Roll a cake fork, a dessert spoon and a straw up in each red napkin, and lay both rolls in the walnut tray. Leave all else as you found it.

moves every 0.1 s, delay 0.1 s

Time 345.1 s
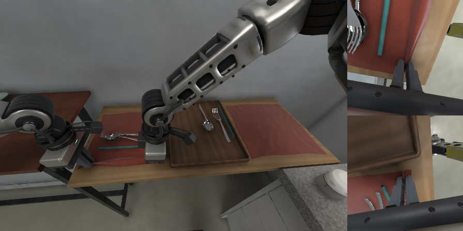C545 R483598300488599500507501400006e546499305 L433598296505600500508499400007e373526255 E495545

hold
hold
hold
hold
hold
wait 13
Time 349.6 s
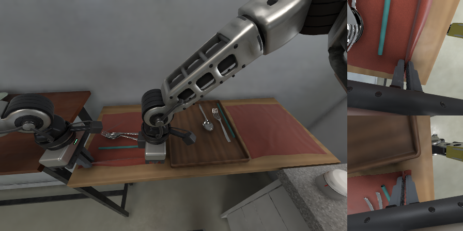C545 R484598299488599499507500400005e547499305 L433598296505600500508499400007e373526254 E495545

R500491502 L499491503
R500491503 L500491503
R500491505 L499491504
R499491506 L499492504
R499492507 L499492506
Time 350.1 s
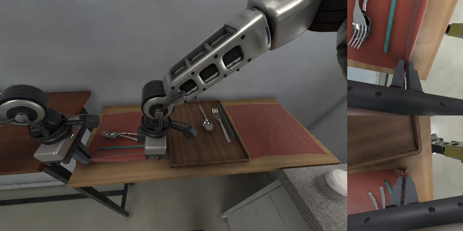C545 R483593301487599499508500400005e550498305 L432593297505600500508500400007e373525254 E495545

R500493508 L499493508
R500493509 L500494509
R500494508 L500495509
R499496508 L500496509
R499497509 L499497509
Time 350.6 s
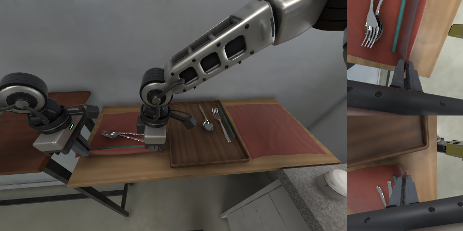C545 R483589306487599498508500400005e552498305 L432590302505600500508500400007e374523256 E495545

R499498509 L499498508
R499498508 L500499507
R499499506 L500499506
R499499504 L500499504
R499500503 L500500502
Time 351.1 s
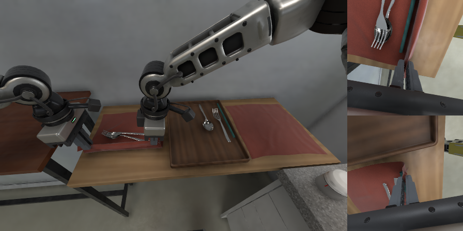C545 R483588310487599498508500400005e553499306 L432588306505600500508500400007e375523258 E495545

R500500501
hold
hold
hold
R500500501499500499500 L500500501499500500500
R500499502497500499500 L499499502498500500500
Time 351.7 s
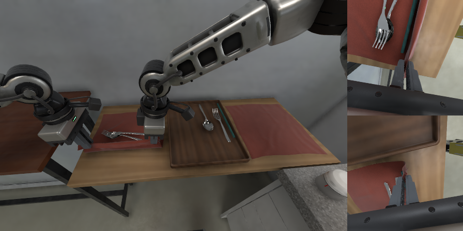C545 R483588310487599498508499400005e553499306 L432588306505600500508500400007e376523259 E495545

R500499504496500500500 L499499504496500499500
R500500506494500500500 L499499505494500499500
R500501507493500499500 L499499506492500500500
R500501508492500499490 L500498508492500500500e509493515
R500500508492500499500 L500498508492500500500e509495515
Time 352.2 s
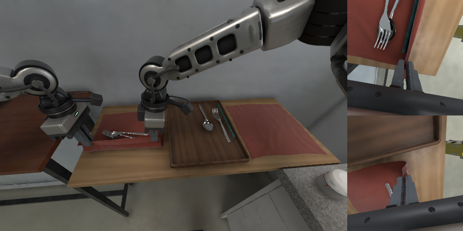C545 R482588313489599488508489401004e554505308 L431588309506599490508489401007e379521264 E495545

R500499508492500499500 L499499507492500499500e508498513
R500500508492500499500 L499500506492500499500
R500501508492500499500 L500500507492500500500
R500501508492500499500 L500499508492500500500
R500502507492500499500 L499500508492500499500
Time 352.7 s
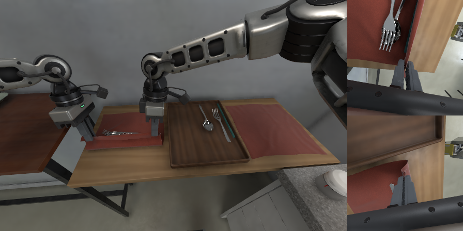C545 R482588318490596473508474404002e552512310 L431588313507596474508474404007e384521272 E495545

R500502507492500499500 L498501508492500499500
R500502507492500499500 L499502508492500500500
R501503508492500499500 L500502508492500500500
R500503507492500499500 L499503508492500500500
R499503506493500499500 L498503507492500500500
